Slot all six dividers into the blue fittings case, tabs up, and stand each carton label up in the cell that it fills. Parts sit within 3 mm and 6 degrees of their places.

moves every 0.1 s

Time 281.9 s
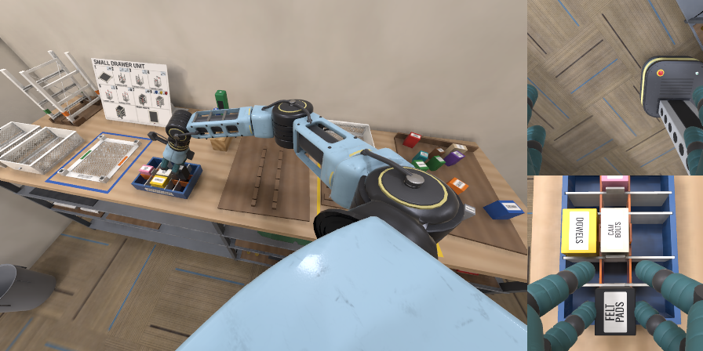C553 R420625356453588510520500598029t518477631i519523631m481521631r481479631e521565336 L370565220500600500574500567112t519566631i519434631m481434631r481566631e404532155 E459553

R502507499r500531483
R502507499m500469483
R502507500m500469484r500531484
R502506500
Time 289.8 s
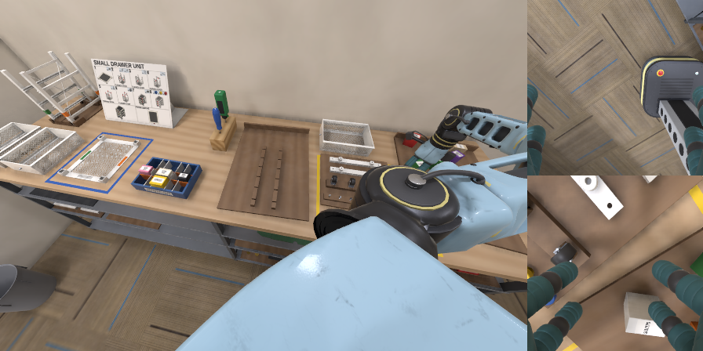C553 R639627352499600500578500562055t518465631i519535631m481535631r481465631e612547286 L370564220500600500574500567112t519566631i519434631m481434631r481566631e403532155 E459553

hold
R500500500
hold
B497497500
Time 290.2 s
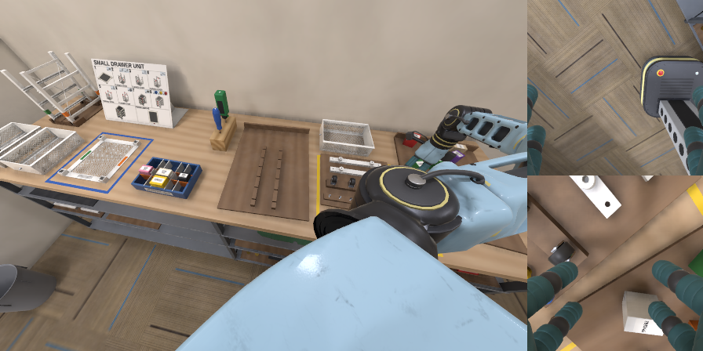C553 R640627353500600500578500562055t518465631i519535631m481535631r481465631e612546286 L370564220500600500574500567112t519566631i519434631m481434631r481566631e404532155 E459553

B489490500
B478480499
B468471498
R506503499500501501500 B461464498
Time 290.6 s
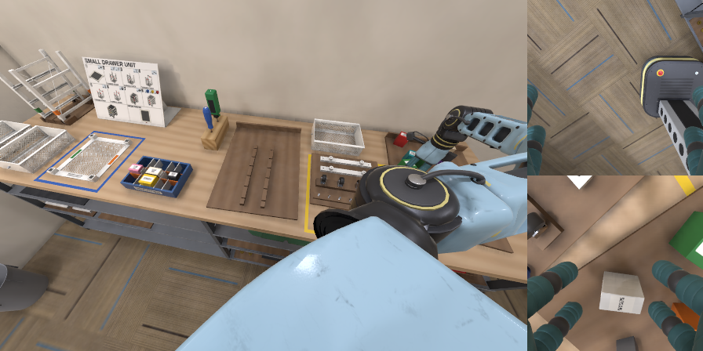C553 R641626352501600500578499562055t518465631i519535631m481535631r481465631e614546286 L371565220501600500574499567112t519566631i519434631m481434631r481566631e406532155 E459553

B458460499
B457460499
B459462498
B465467498
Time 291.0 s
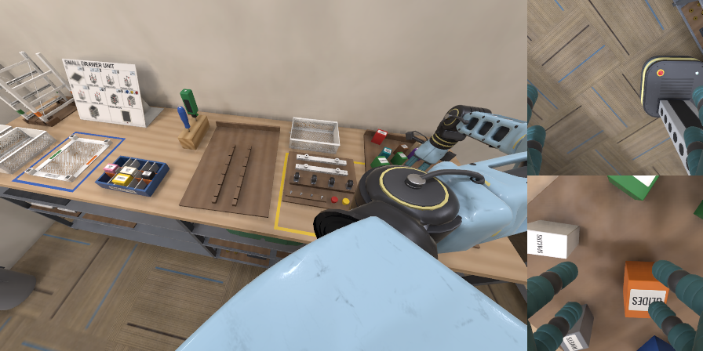C553 R639628353500600500579500562055t518465631i519535631m481535631r481465631e608546286 L370564220500600500574500567112t519566631i519434631m481434631r481566631e400532156 E458553

B473475499
B482484500
hold
hold
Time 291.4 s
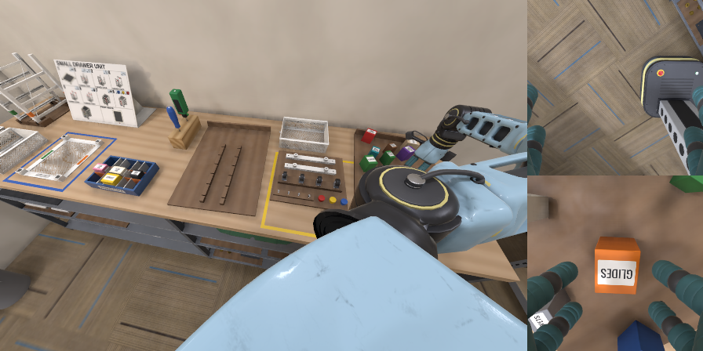C553 R638628353500600500579500562055t518465631i519535631m481535631r481465631e610546286 L369564220500600500574500567112t519566631i519434631m481434631r481566631e402532156 E458553

hold
hold
hold
hold
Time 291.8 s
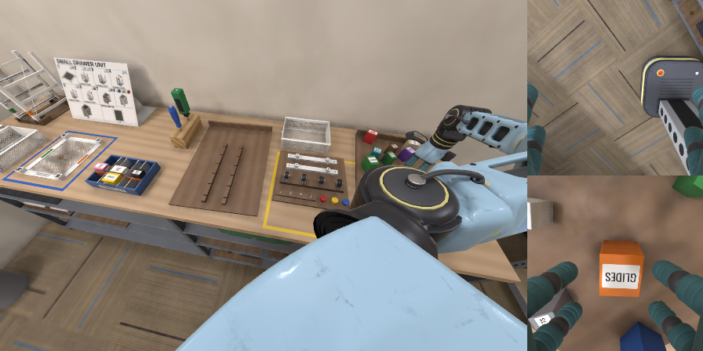C553 R639627353500600500579500561055t518465631i519535631m481535631r481465631e612546286 L370564220500600500574500567112t519566631i519434631m481434631r481566631e404532155 E459553

hold
hold
hold
hold
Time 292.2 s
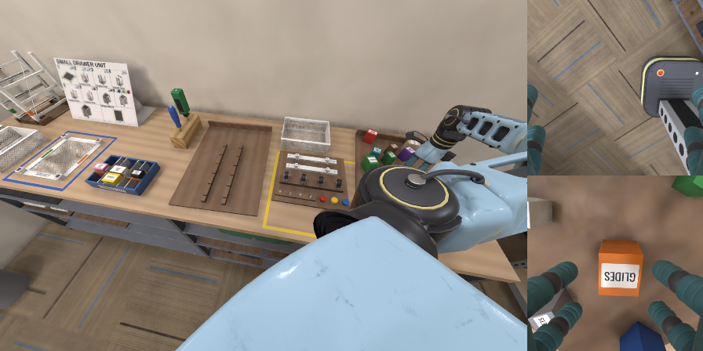C553 R639627353500600500579500562055t518465631i519535631m481535631r481465631e612546286 L370565220500600500574500567112t519566631i519434631m481434631r481566631e404532155 E459553

hold
R501501499
R502506499500502500500
R504512498500504500500
